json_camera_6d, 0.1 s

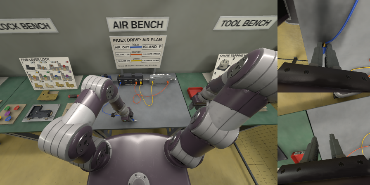R 358 97 647, 0 54 84, -100 2 -2, 31. L -60 212 778, 27 58 77, 8 -81 58, 12. Base. Camera 783, 0 -58 -81
{"right": {"position": [0.358, 0.097, 0.647], "rotation": [0.027, 0.840, -0.541, -1.000, 0.021, -0.017], "gripper": 0.031}, "left": {"position": [-0.060, 0.212, 0.778], "rotation": [-0.958, 0.095, 0.271, 0.085, -0.808, 0.582], "gripper": 0.012}, "base": [0.000, 0.000, 0.000]}

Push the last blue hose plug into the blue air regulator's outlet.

{"right": {"position": [0.358, 0.097, 0.647], "rotation": [0.027, 0.841, -0.541, -1.000, 0.021, -0.017], "gripper": 0.031}, "left": {"position": [-0.078, 0.185, 0.773], "rotation": [-0.957, 0.213, 0.195, -0.062, -0.809, 0.584], "gripper": 0.000}, "base": [0.000, 0.000, 0.000]}
